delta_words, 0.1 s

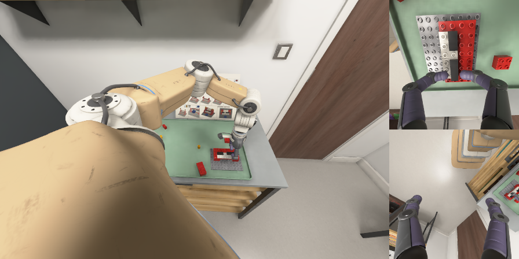R 331 194 -109, 0 100 0, -53 0 85, 126, tips 0 -74 146, 0 74 147. L 188 559 374, 0 100 0, 4 0 100, 20, tips 0 19 130, 0 -18 131. Base. Head 58 46. Camera 614, 0 72 70, 100 0 0

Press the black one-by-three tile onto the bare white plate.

R right 0 L up 1 tipaway 0 close 1t500500500i500500500 B500500500
